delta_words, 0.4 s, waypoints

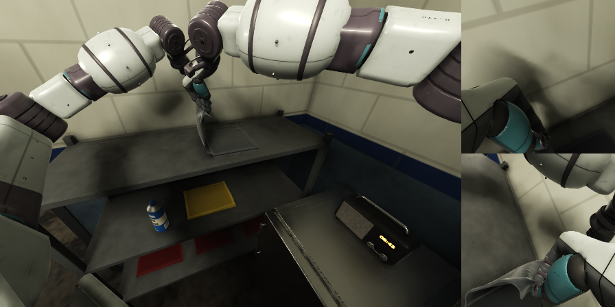R -89 166 571, 25 91 33, -77 -2 63, 0, tips 21 53 153, 24 74 155, 9 56 79. L -150 153 758, 29 95 11, 28 3 -96, 0, tips 22 -43 154, 26 -63 155, 9 -56 78. Head 25 33. Camera 1562, 0 54 84, 100 0 0

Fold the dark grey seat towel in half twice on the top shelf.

R right 52 down 29 away 17 ccw 1 open 1t504528488i506470487 L right 54 down 31 away 17 tipaway 0t502467488i505529487m500500500
